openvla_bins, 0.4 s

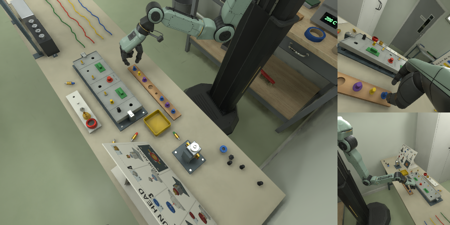R -187 -262 952, -10 49 87, -90 32 -29, 15, tips 19 32 149, 20 80 150, 8 53 89, -13 48 80. Camera 799, 4 -47 -88

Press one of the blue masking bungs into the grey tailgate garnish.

130 140 150 128 129 129 32 128 128 128 128 128 128 128 128 128 128 128 128
